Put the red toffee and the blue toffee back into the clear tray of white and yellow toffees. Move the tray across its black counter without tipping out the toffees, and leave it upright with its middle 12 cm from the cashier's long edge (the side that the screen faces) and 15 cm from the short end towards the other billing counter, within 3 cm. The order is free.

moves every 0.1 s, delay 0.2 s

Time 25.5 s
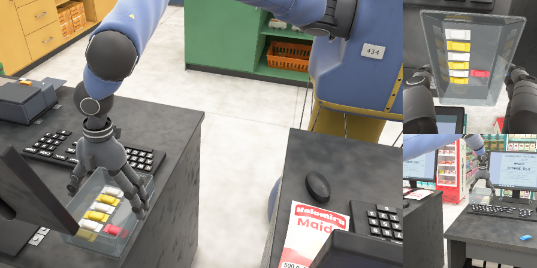C537 R447650383497599490596500470153t500409677i515585678m485590678e485538494

Rt500504500m500495500
Rt500502500m500496500
Rt500499500m500499500
Rt500505502i500495501m500496501
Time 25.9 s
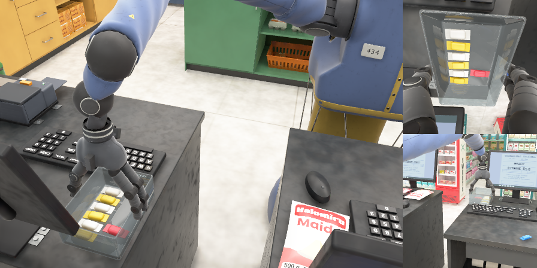C537 R447650383497599490596500470150t500413677i515586678m485585678e485538494

Rt500512504i500490503m500492503
Rt500518505i500487504m500488504
Rt500516504i500489503m500488503
Rt500516504i500489503m500487503
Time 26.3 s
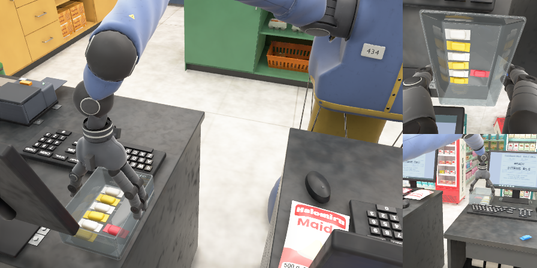C537 R447650383497599490596500470147t500414677i515584679m485584679e485538494

hold
hold
R504498506
R505496511
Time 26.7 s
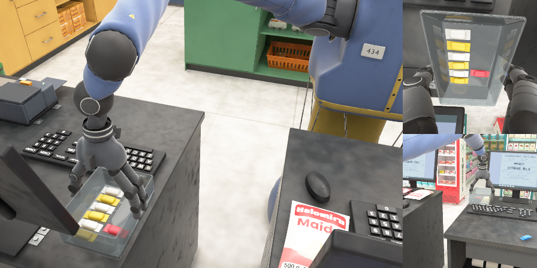C537 R447650383497599491596500470146t500415678i515584679m485584679e485538494

R503489509
R501481504
R502470502e502494501
R503463507
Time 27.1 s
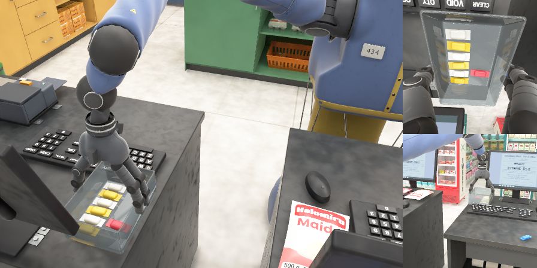C537 R448646386497599490596500470146t500415678i515584679m485584678e484536498

R505467524
R508477541
R509488551500500500500
R509495553
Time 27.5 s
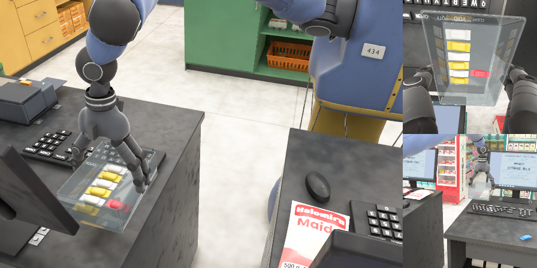C537 R449635393497599490595500470146t500415678i515584679m485584678e484532504

R510498554e486516552
R510498554e487521552
R510498555e489523551
R510498552e491525547
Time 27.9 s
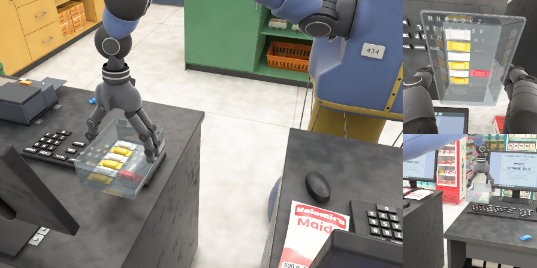C537 R453633415496599489596500470146t500415678i515584679m485584678e477534528

R509498542
R507498533
R505498528e500506523
R505498527e502500522
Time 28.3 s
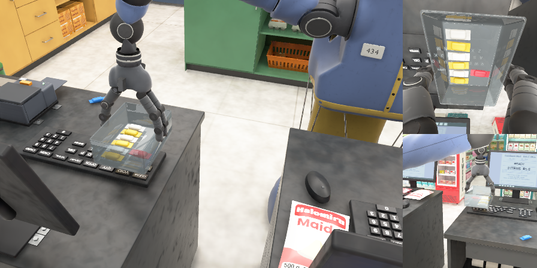C537 R456633435496599489596500470146t500415678i515584679m485584678e473545550

R506498526e503499522
R506498524e504498521
R505498523e504498520
R505497524e504499520
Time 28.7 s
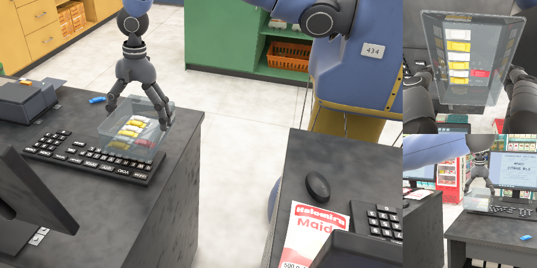C537 R458633447497599490595500470146t500415678i515584679m485584678e473548562

R505498524e505499522
R505498523e505500520
R505497523e505500520
R505497523e507495520
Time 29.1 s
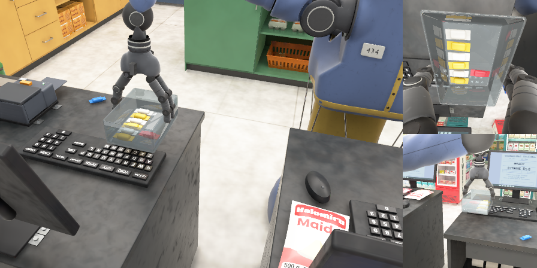C537 R459633457497599490595500470146t500415678i515584679m485584678e475547572

R505498523e510487520
R506498527e515478523
R507497532t500514503i500488502m500486503e522467527
R507498536e527461528
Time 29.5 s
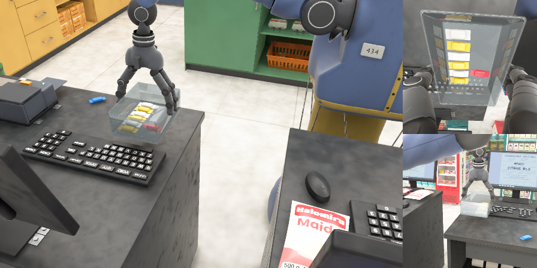C537 R461634468497599490595500470146t500415678i515584679m485584678e481541584

R508503538e531457526
R507509537e528467524
R505517528e515488518
R503524515e501505509
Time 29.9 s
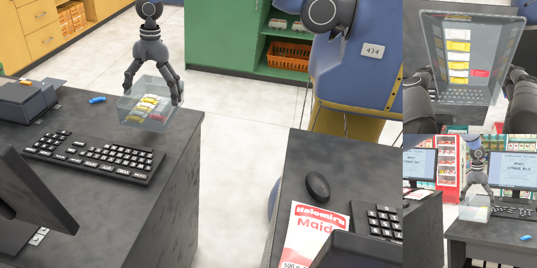C537 R463636484496599490595501470146t500415677i515583678m485583678e493524595

R502526506e494512501
R501521502
R502514501
R502509500
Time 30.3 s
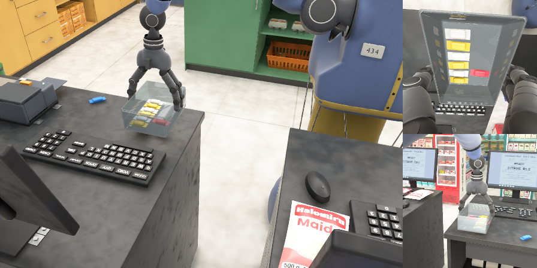C537 R464646488497599490595500470146t500415677i515583678m485583678e493526597

R502504500
hold
hold
R501500501t500509502i500494502m500492502
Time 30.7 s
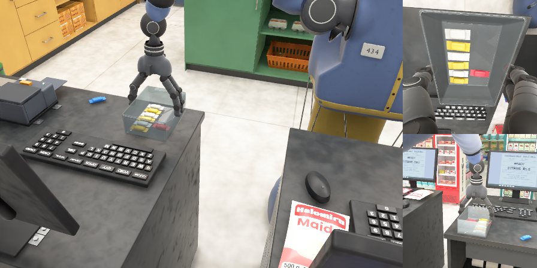C537 R464650488497599490595500470146t500415677i515583678m485583678e492529597

R501499501t500501500i500499500m500499500
Rt500499500i500501500m500501500
Rt500498500i500502500m500502500
Rt500497501i500503501m500503501
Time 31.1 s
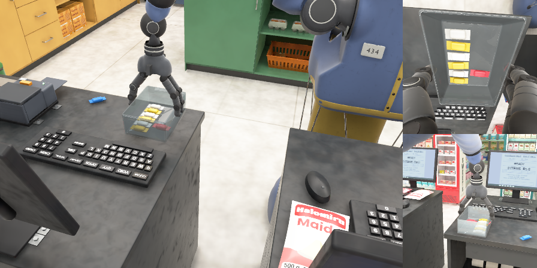C537 R464650488497599490595500470149t500413676i515584678m485584678e492529597

Ri500506500m500506500
Rt500493498i500508498m500508498
Rt500493498
Rt500494497
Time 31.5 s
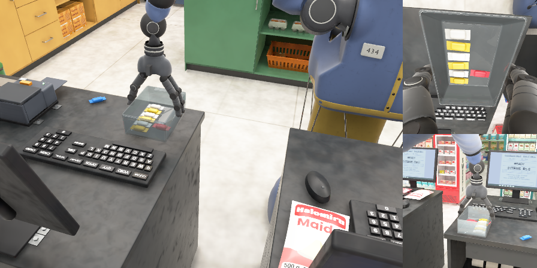C537 R464650488497599490595500470153t500409677i515591678m485591678e492529597

Rt500498499
hold
hold
hold
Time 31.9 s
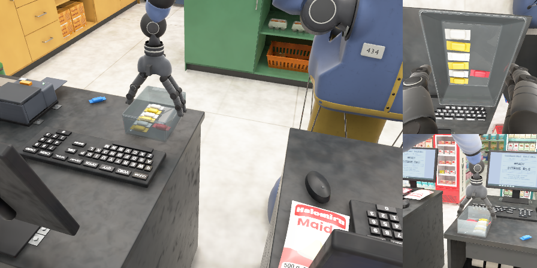C537 R464650488497599490595500470153t500404674i515594676m485594676e492529597

hold
R501496500
R501489500
R502481501
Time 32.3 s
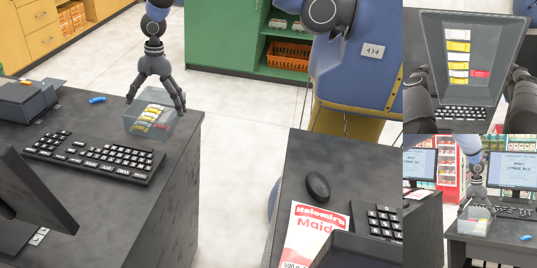C537 R464650488497599490595500470153t500404674i515594676m485594676e492529597

R502475501
R501475500
R501480500
R501487500
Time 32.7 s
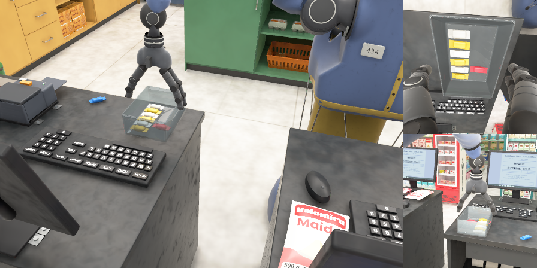C537 R464641488497599490595500470153t500404674i515594676m485594676e495525598

hold
hold
hold
hold
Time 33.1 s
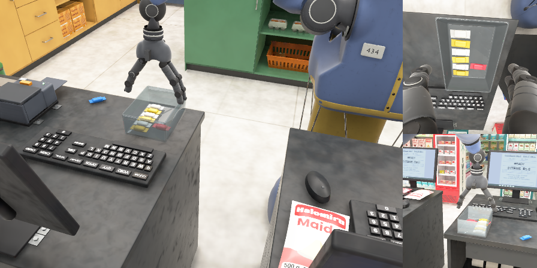C537 R464638488497599490595500470153t500404674i515594676m485594676e495523598

R494498505500502500500t500511502i500493502m500494502
R485498509500506500500t500517502i500488502m500488502
R474498515501510499500m500489502
R465498520502514499500t500511500i500487500m500488500
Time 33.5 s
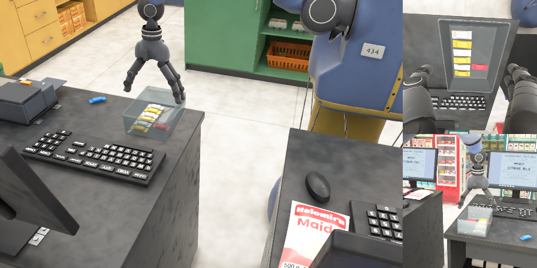C537 R462638490497599490595500468153t500409676i515591677m485592677e496523599

R460498523502516499500t500507500i500489500m500488500
R458498524502517499500i500489500m500489500
R457498525502517499500t500504500i500489500m500488500
R457498524502517499500t500504500i500489500m500488500
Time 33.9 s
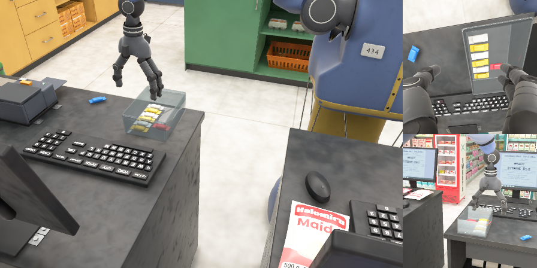C537 R446638498498600493586498448128t500425677i515575678m485575678e496523599

R457498524502517500500t500506500i500489500m500488500
R457499525503517500500t500507500i500489500m500488500
R459503524503517499500t500508500i500488500m500488500
R459509523502517500500t500509500i500488500m500488500e487510484
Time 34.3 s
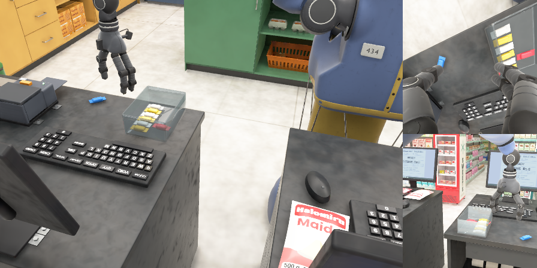C537 R424638510499600497567498426107t500431677i515560678m485560678e493525596

R464519520502515500500t500509500i500488500m500488500e488504479
R473527516502512500500t500509500i500488500m500488500e487509480
R484530510502507501500t500509500i500488500m500488500
R493528505t500509500i500488500m500488500
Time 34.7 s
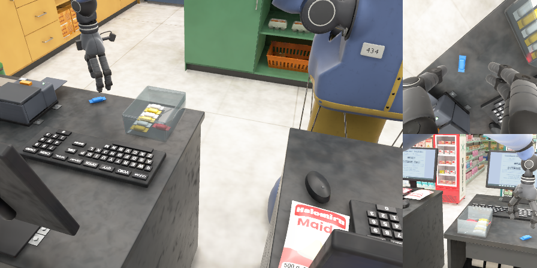C537 R408646519501600500549499413082t500442677i515546678m485546678e488527588

R498520503t500511500i500489500m500489500
R501514501t500512500i500495500m500495500
R502505500499500501500t500512500i500495500m500496500
Rt500512500
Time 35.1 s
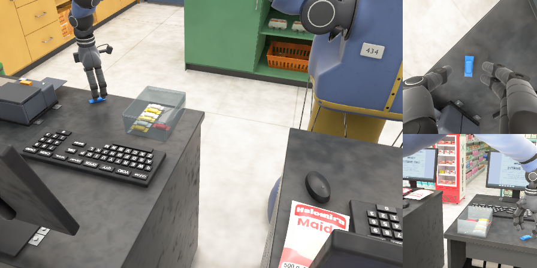C537 R405656520500600500547500412058t500454677i515534678m485533678e486533588

R501498501t500501500m500497500
Rt500505499i500494499m500494499
R501500501t500502500i500499500m500499500
R500505502t500508499i500496499m500496499
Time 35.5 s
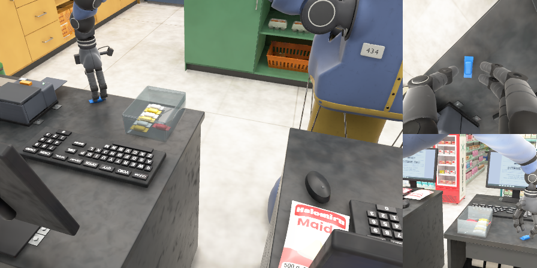C537 R406657520500600500547500412047t500462677i515531678m485530678e486533588

R499511502501500500500t500502500i500502500m500503500
R499512501t500502500
R501509500
R502503501
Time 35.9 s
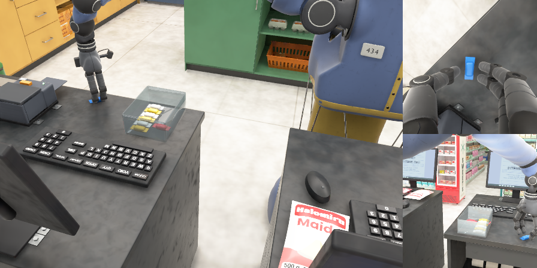C537 R405661520500600501547501412041t500467676i515530678m485530678e484535587

R502499501
hold
hold
Rt500504500i500496500m500497500
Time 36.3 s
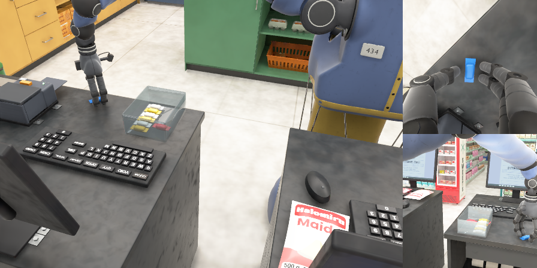C537 R405662521500600501547501412042t500467676i515531678m485531678e484536587

R501498500m500496500
Rt500504500i500496500
Rt500504500i500496500m500496500
Rt500504500i500496500m500496500
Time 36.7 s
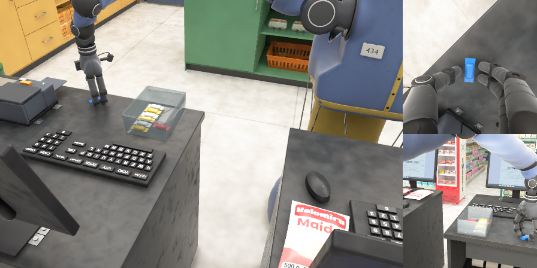C537 R405662520500600501547501412036t500470676i515528678m485529678e484536587

Rt500504500i500496500m500496500
Rt500504500i500496500m500496500
Rt500504500i500496500m500496500
Rt500504500i500496500m500496500
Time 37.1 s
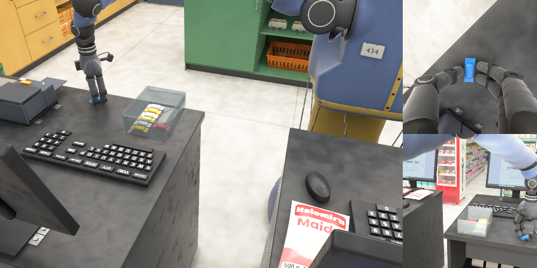C537 R405662520500600501547501412026t500475676i515523678m485524678e484536587

Rt500504500i500496500m500496500
Rt500501500i500496500m500496500
Ri500499500m500501500
Rt500504498i500498499m500498499
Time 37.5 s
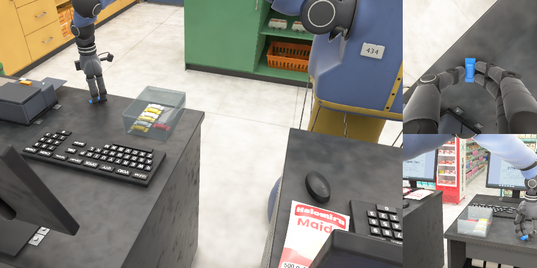C537 R405662520500600501547501412020t500478677i515520678m485521678e484536587

Rt500507497i500496498m500497498
Rt500508497i500495498m500495498
hold
hold
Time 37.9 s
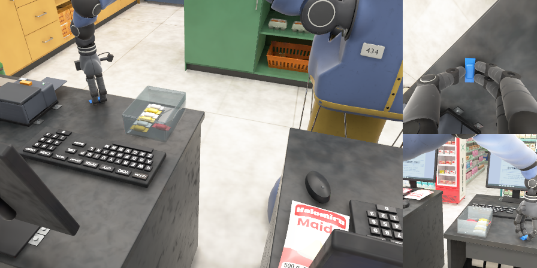C537 R405662520500600501547501412019t500479676i515520678m485521677e484536587

R501489501
R502478500500501500500
R505466499501505500500
R509458498503509499500e504483490
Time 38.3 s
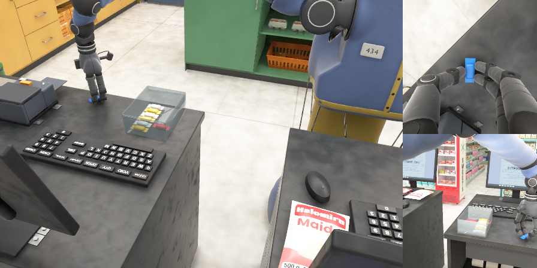C537 R405658520500600501547501412018t500480676i515519678m485520677e485534588

R518455493504512499500e509469482
R528460488505513499500e511466482
R538470485505513499500e512467482
R544481484504514499500e510476487
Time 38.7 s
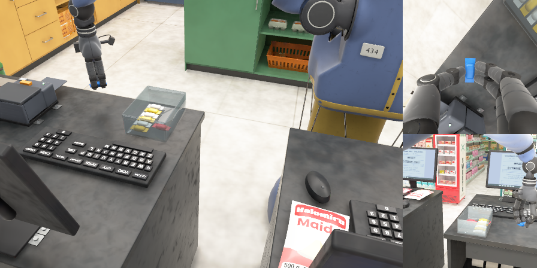C537 R410643518501600505534504406018t500480676i515519678m485520677e489525585

R547491483504514499500e508482487
R548496482504513498500e506484485
R550498481504513498500e502491487
R550499481504514498500e502490486
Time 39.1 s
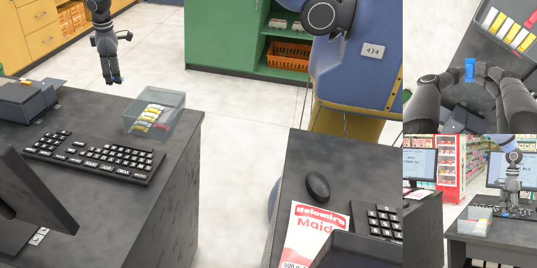C537 R432636510503599512512512401018t500480676i515519678m485520677e496509579

R549499482504514498500e503487482
R549498481504513499500e501493484
R549499481504513499500e496502490
R546499483504513498500e494504490
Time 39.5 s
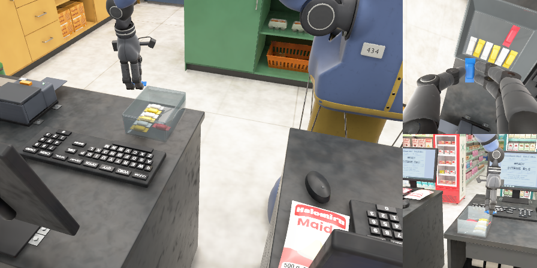C537 R453636502507598518492518402018t500480676i515519678m485520677e499504573

R539499485503511498500e501492483
R532500488502509498500e504489482
R525498491502507499500
R516499494501504499500
